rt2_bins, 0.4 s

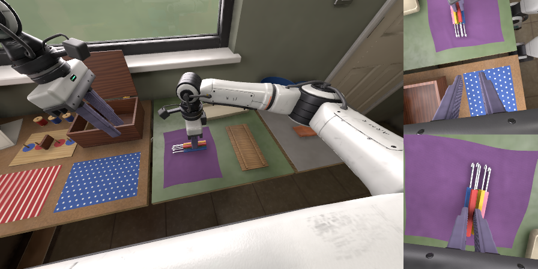R 457 -38 36, -1 0 -100, 100 0 -1, 12. L 442 188 202, 0 -21 -98, -100 1 -1, 32. Base. Head -10 52. Camera 144 -13 498, 61 -11 -79, -17 -98 0

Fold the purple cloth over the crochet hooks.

0 128 128 128 128 128 128 201 128 128 128 128 128 128 191 128 128 128 128 128
